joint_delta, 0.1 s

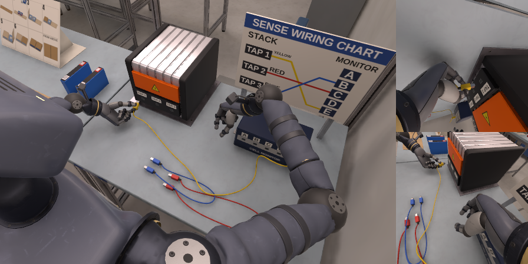R joints 66 38 -67 86 95 -70 0, 534 -95 1005, -43 15 -89, 63 76 -17, 13, tips 15 27 124, 15 66 125, 7 43 74, -10 41 66, -21 39 60. L joints 11 64 -35 102 89 -27 144, 539 279 918, 74 -68 -2, 2 0 100, 3, tips 15 -33 124, 16 -57 125, 7 -45 62, -10 -42 56, -22 -41 51. Torso joints 768. Base. Camera 35 -267 1692, 53 27 -80, 46 -89 1

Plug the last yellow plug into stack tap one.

R500501500501500500501501t500500500i499499500m500500499r500500500l500500500 L507479497484479512542497t501486496i502512495m500501500r500500500l501500500 B500500500
